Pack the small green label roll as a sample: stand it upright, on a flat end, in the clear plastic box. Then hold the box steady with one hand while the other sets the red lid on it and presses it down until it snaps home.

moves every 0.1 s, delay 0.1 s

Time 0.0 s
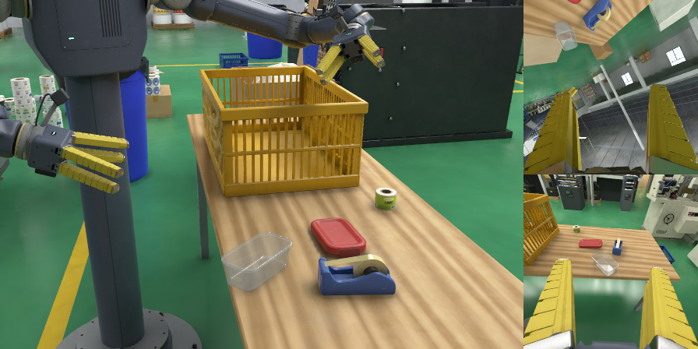C521 R437579468593533517517503401110e299554481 L552550556482535408588464469110e528542689

hold
L497505496502500500500
L492512489504501500500
L485520481507501499500
L480528474510501499500
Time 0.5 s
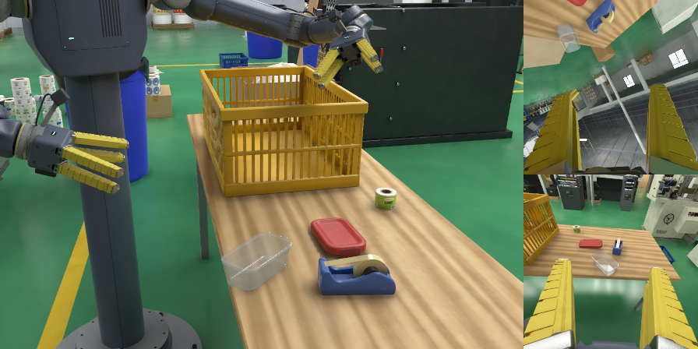C521 R437579468593533517517503401110e299554481 L548556551481541411587466466110e530541685

L477532470511502499500e508514468
L476534469512502498500e506522462
L476534469512502498500
L475533468512502498500
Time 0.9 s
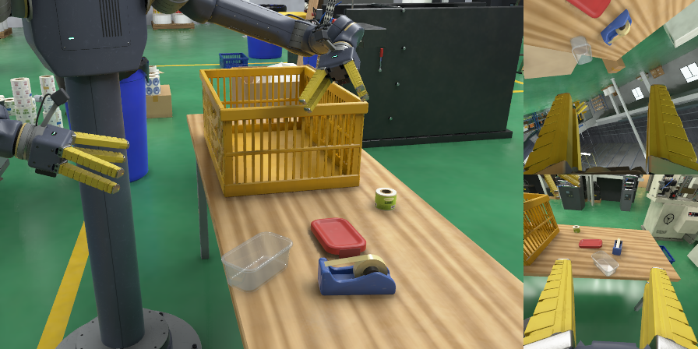C521 R437579468593533517517503401110e299554481 L538570538480556420586470458110e533549669

L475534468513502499500
L476534469513501499500
L476534469512501498500
L475534469512502498500
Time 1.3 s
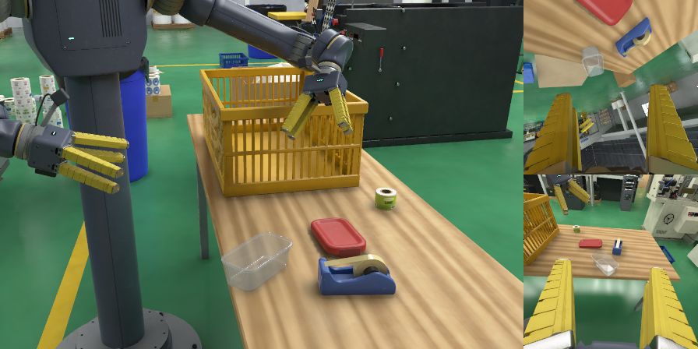C521 R437579468593533517516503401110e299554481 L528585524479570432584478451110e533557649

L475534469512502498500
L476534468512502498500
L476534469513502499500e488514448
L476534469513502499500
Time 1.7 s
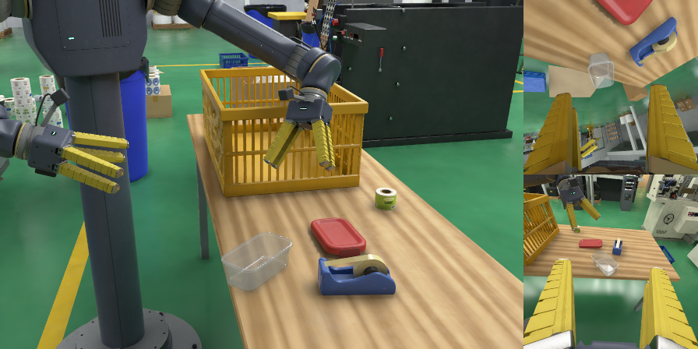C521 R437579468593533517516503401110e299554481 L517600510478582447582486444110e530563627

L479529474510501498500
L484519481507501498500e497493469
L488514486505501499500e509472476
L491513487505500499500e513462477
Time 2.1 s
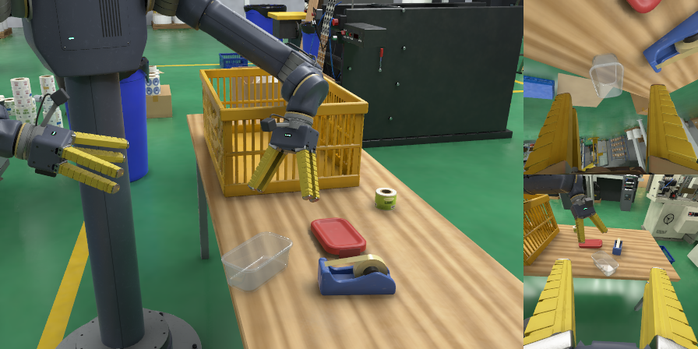C521 R437579468593533517517503401110e299554481 L510610501478588458580491441110e528560612

L491514488505500500500e508468476
L487518484506501500500e498478467
L483525478509502499500e486490457
L483523478509501499500e481499458
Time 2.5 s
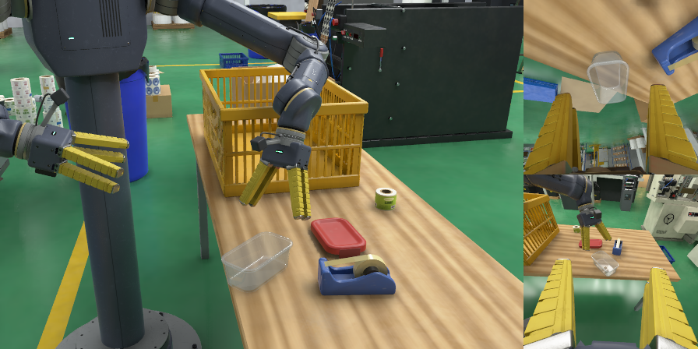C521 R437579468593533517517503401110e299554481 L504619493479592467580497440110e528550597

L487517484506501499500
L493509492503501499500
L497503496
L500500499
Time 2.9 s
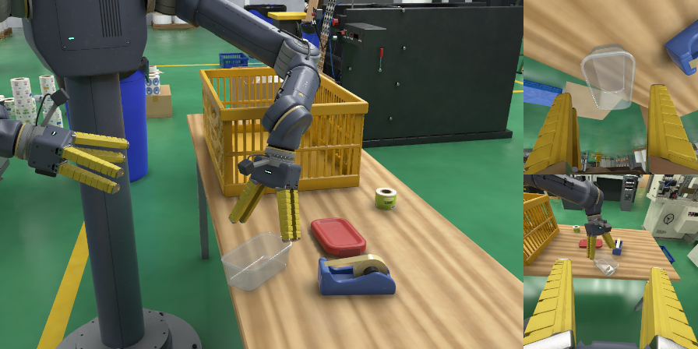C521 R437579468593533517517503401110e299554481 L500623489479594473579500439110e523551588

hold
L500500500
L498507498
L496518495
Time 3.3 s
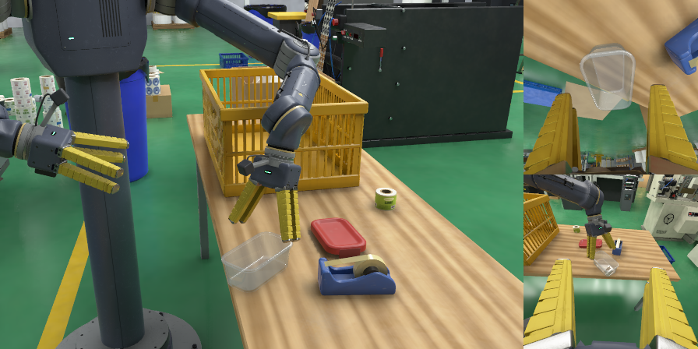C521 R437579468593533517516503401110e299554481 L500624488479594473579500439110e522552588

L495524493
L494522493
L496518495
L497515496
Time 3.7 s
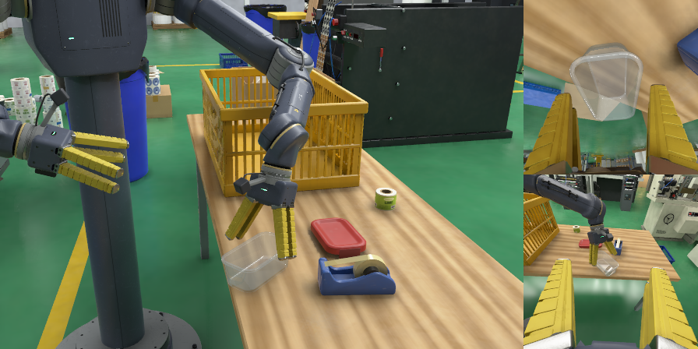C521 R437579468593533517516503401110e299554481 L498634485479594473579500438110e517557585

L498510498
hold
hold
L501500500500500500466
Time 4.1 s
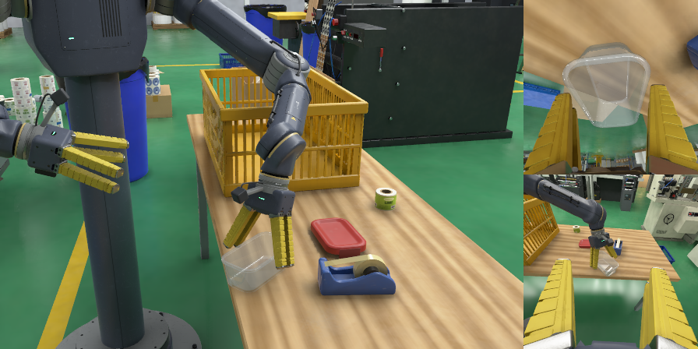C521 R437579468593533517517503401110e299554481 L498636485479594473579500438110e516558584

hold
hold
hold
hold
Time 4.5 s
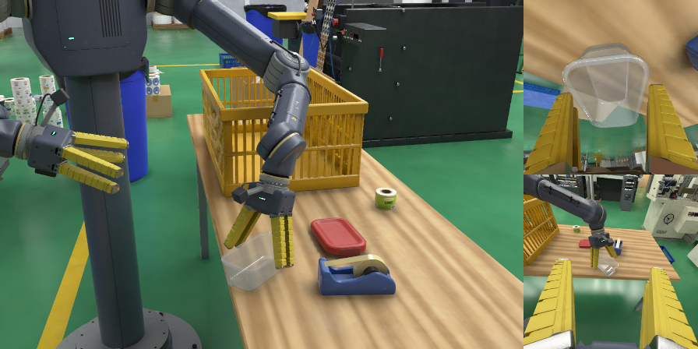C521 R437579468593533517517503401110e299554481 L498636485479594473579500438097e516558584

hold
hold
hold
hold
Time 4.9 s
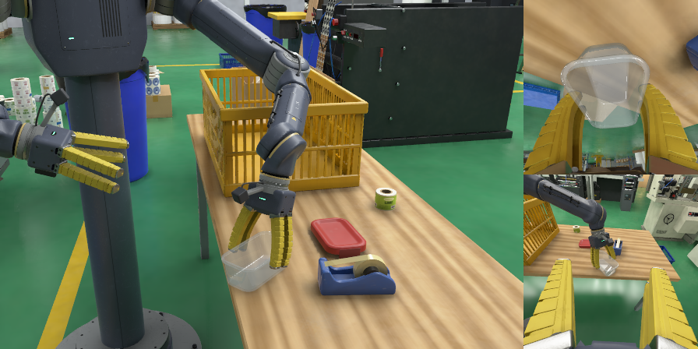C521 R437579468593533517517503401110e299554481 L498636485479594473579500438087e516558584

hold
L500499502500503500500
L500498504500506500500
L501498506500509500500
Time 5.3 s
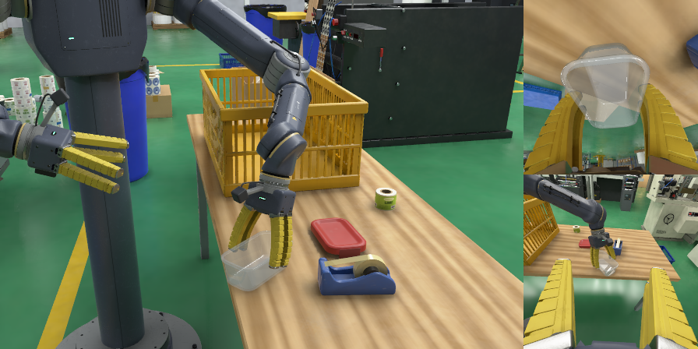C521 R437579468593533517517503401110e299554481 L498636486478594474576500435087e516558584

L501498507500510500500
L501498507500510500500
L501499507500510500500
L501500506501509500500
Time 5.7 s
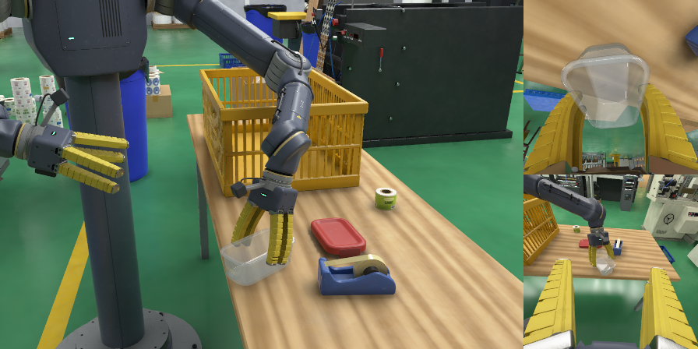C521 R437579468593533517517503401110e299554481 L498635489474594477565500424087e517558585

L501500506501509500500
L501500505500508500500
L501501506500508500500
L501502506500508500500
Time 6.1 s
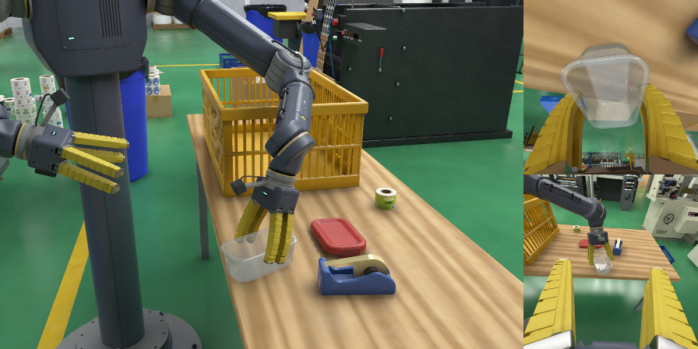C521 R437579468593533517517503401110e299554481 L498636491472594481555500416087e517558586

L500502505500508500500
L500502505500507500500
L500502504500506500518
L501502503
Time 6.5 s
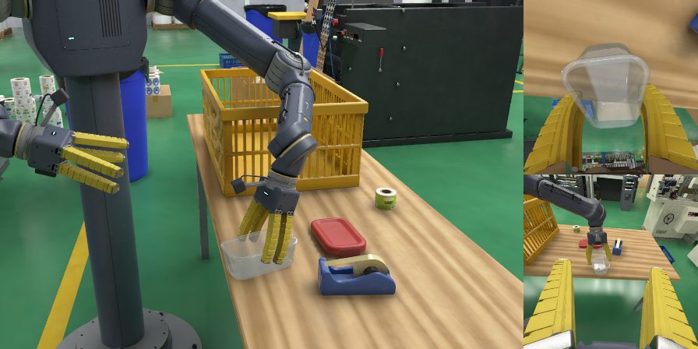C521 R437579468593533517517503401110e299554481 L499637493470594484546500411087e517559586

hold
hold
hold
hold
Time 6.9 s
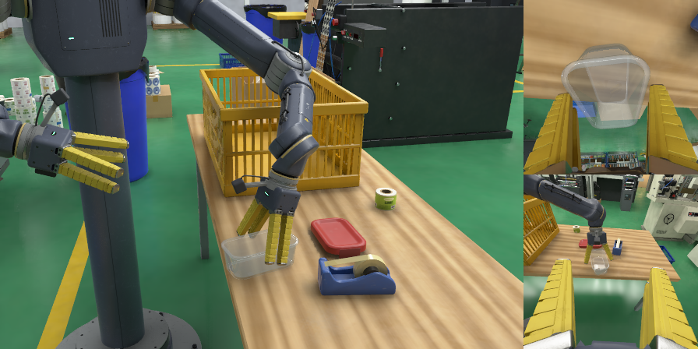C521 R437579468593533517517503401110e299554481 L499637494470594484545500411110e517559586

hold
hold
L503490501
L507479504500500500474
L514469508501500499500
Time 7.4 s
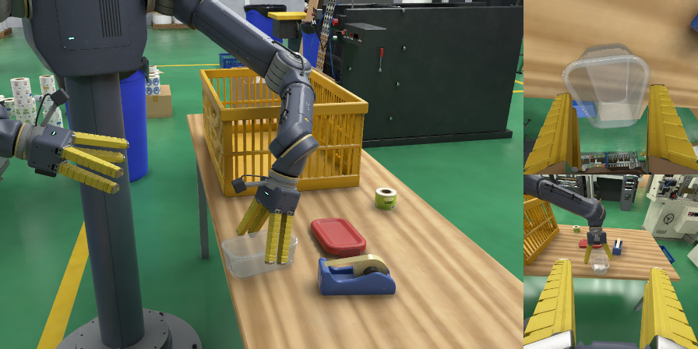C521 R437579468593533517517503401110e299554481 L500634494470594484545500411110e519557588

L520467513502499498500
L529476522503497497500
L535490530505496495500
L538499533506495494500
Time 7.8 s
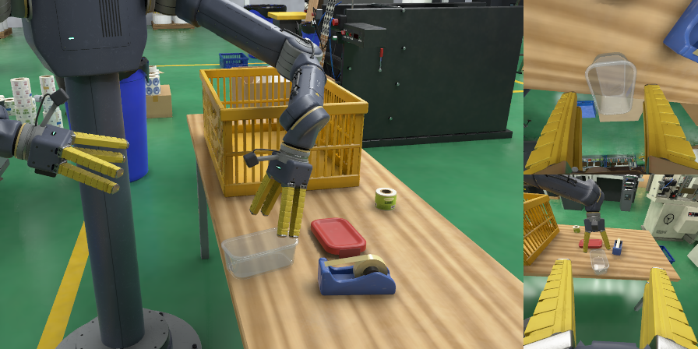C521 R437579468593533517517503401110e299554481 L510623502475596486548500412086e527549596

L538500533506495493500
L538502534506495493500
L538502534506495493500
L538502535507494493500
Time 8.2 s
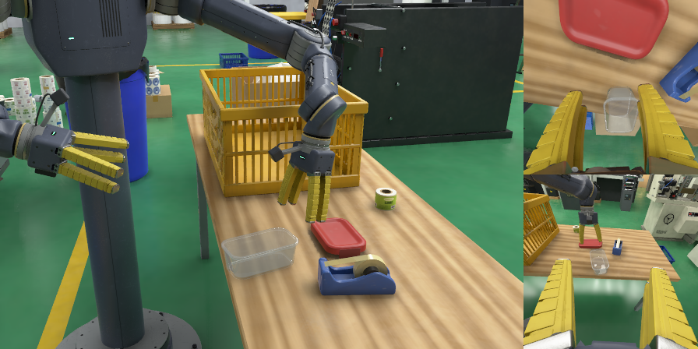C521 R437579468593533517517503401110e299554481 L526623516485599493555502416084e533545606

L538502534506494492500
L538502534506495492500
L538501534506495493500
L538501534506494493500
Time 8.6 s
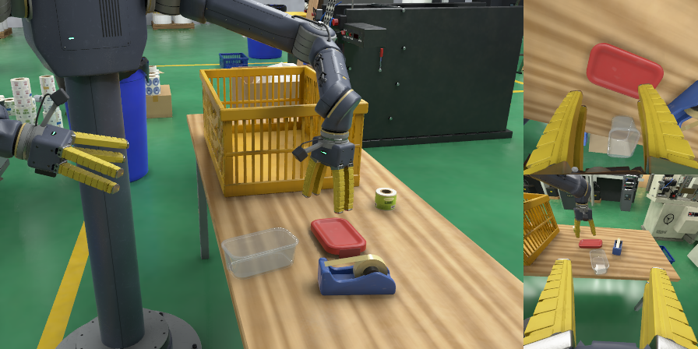C521 R437579468593533517517503401110e299554481 L543624532497600501562503422084e537541615

L538501534506494493500
L538502534506495492500
L538502534506495492500
L537501534506495493500
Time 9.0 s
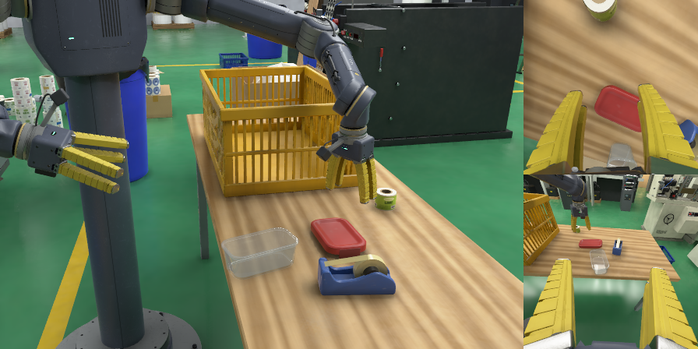C521 R437579468593533517517503401110e299554481 L559625547507599510569502427084e539539622

L538501534506494493500
L536501532506495493500
L532502529505496493500
L524501522504496494500
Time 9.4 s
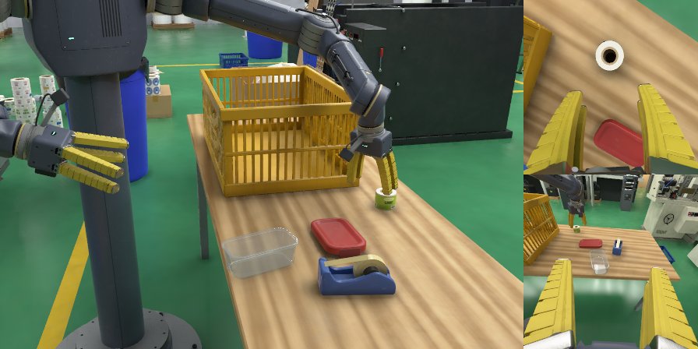C521 R437579468593533517517503401110e299554481 L575625561516597519574501433084e540538627

L516501515503497496500
L509500507
hold
hold
